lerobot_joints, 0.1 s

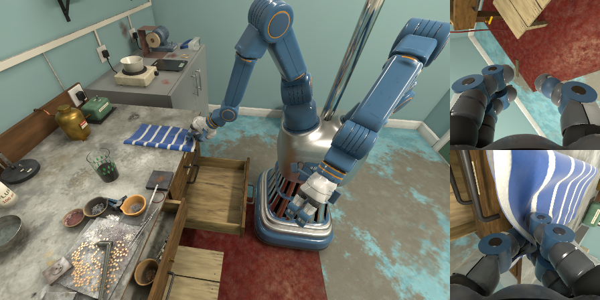R joints 9 22 -56 139 31 -32 2, 174 -577 776, -1 -72 -69, 0 -69 72, 0, tips 0 -6 116, 17 9 120, -17 9 120. L joints -50 52 -20 87 8 20 -12, 536 -190 863, 44 -38 -81, -62 53 -58, 22, tips 0 23 115, 15 -21 117, -15 -22 117. Torso joints 14. Camera 831 -347 1342, -72 -10 -69, -14 99 1
{"right_j1.pos": 9.1, "right_j2.pos": 22.1, "right_j3.pos": -56.1, "right_j4.pos": 138.6, "right_j5.pos": 31.2, "right_j6.pos": -32.3, "right_j7.pos": 1.5, "right_grip.pos": 0, "right_thumb_x.pos": 0.0, "right_thumb_y.pos": -5.6, "right_thumb_z.pos": 116.2, "right_index_x.pos": 16.6, "right_index_y.pos": 9.1, "right_index_z.pos": 120.0, "right_middle_x.pos": -16.7, "right_middle_y.pos": 8.9, "right_middle_z.pos": 120.0, "left_j1.pos": -50.0, "left_j2.pos": 52.0, "left_j3.pos": -20.4, "left_j4.pos": 87.4, "left_j5.pos": 7.6, "left_j6.pos": 19.6, "left_j7.pos": -11.9, "left_grip.pos": 19, "left_thumb_x.pos": 0.0, "left_thumb_y.pos": 23.3, "left_thumb_z.pos": 115.5, "left_index_x.pos": 15.0, "left_index_y.pos": -21.5, "left_index_z.pos": 117.1, "left_middle_x.pos": -15.0, "left_middle_y.pos": -21.5, "left_middle_z.pos": 117.1, "t1.pos": 14.1}

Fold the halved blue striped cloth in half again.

{"right_j1.pos": 4.7, "right_j2.pos": 25.4, "right_j3.pos": -61.8, "right_j4.pos": 138.6, "right_j5.pos": 26.7, "right_j6.pos": -30.6, "right_j7.pos": 8.2, "right_grip.pos": 0, "right_thumb_x.pos": 0.0, "right_thumb_y.pos": 2.8, "right_thumb_z.pos": 110.9, "right_index_x.pos": 15.6, "right_index_y.pos": 2.7, "right_index_z.pos": 116.9, "right_middle_x.pos": -15.5, "right_middle_y.pos": 1.9, "right_middle_z.pos": 117.0, "left_j1.pos": -50.0, "left_j2.pos": 52.0, "left_j3.pos": -20.4, "left_j4.pos": 87.5, "left_j5.pos": 7.6, "left_j6.pos": 19.5, "left_j7.pos": -11.9, "left_grip.pos": 20, "left_thumb_x.pos": 0.0, "left_thumb_y.pos": 22.9, "left_thumb_z.pos": 115.6, "left_index_x.pos": 15.2, "left_index_y.pos": -22.0, "left_index_z.pos": 117.8, "left_middle_x.pos": -15.0, "left_middle_y.pos": -21.9, "left_middle_z.pos": 117.4, "t1.pos": 14.8}
